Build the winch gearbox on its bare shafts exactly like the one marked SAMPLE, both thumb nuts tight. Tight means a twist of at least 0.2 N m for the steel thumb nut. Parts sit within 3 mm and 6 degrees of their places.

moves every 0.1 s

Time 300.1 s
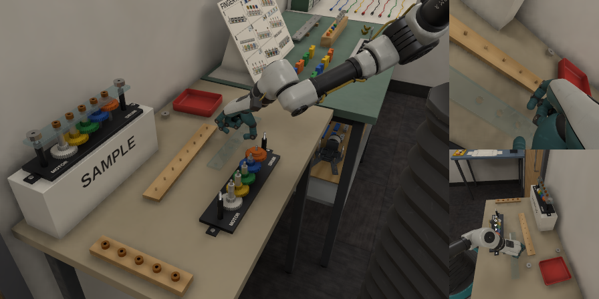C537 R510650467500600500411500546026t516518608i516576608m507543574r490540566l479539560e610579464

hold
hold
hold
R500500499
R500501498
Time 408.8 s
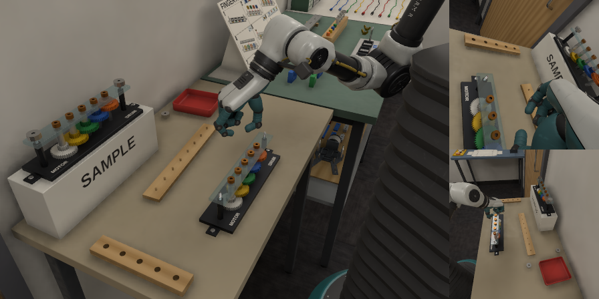C537 R509616419500600500408500461014t518527606i517567607m506543574r490540566l478539559e598598459

hold
Rt500500501i500500502
Rt500495508i498507510
Rt501482517i497521517
Rt501470517i498529515
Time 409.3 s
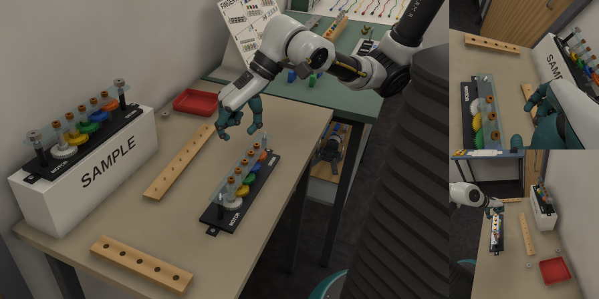C537 R509616420500600500408500461031t518516619i514582622m506543574r490540566l478539559e598598459

Rt500468509i500529506
Rt497479501
Rt497490498i501508498
Rt497495499
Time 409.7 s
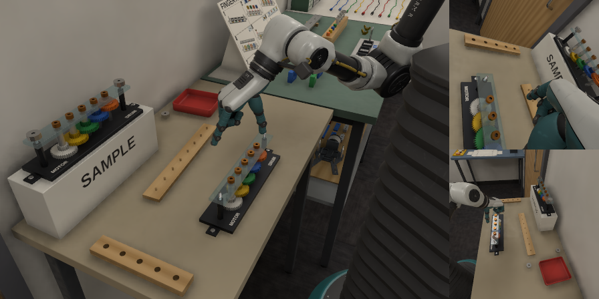C537 R509616419500600500408500461069t516490623i515605624m506543574r490540566l478539559e598598459

hold
hold
R500500502500501500500t500514502i500486502
R500500506500503500500t501512502i500482502
R498501512500505500500t500514501
